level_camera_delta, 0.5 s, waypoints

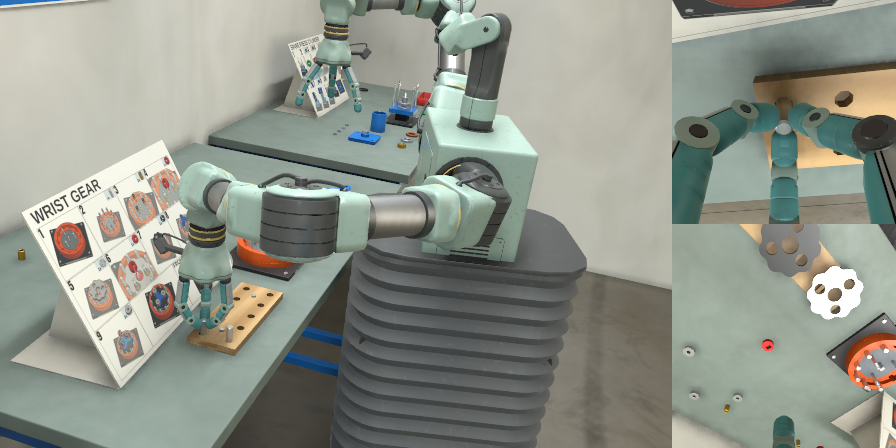R 24 381 1669, 0 100 0, -4 0 -100, 142, tips 0 -82 147, 71 41 147, -71 41 147. L -160 632 1015, 0 100 0, -11 0 99, 7, tips 0 12 146, 10 -6 146, -10 -6 146. Base. Camera 676, 4 39 92, 99 -11 0

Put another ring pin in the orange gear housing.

R500500500500500500500 L503464506500500500493t500489495i487508492m514508492 B500500500
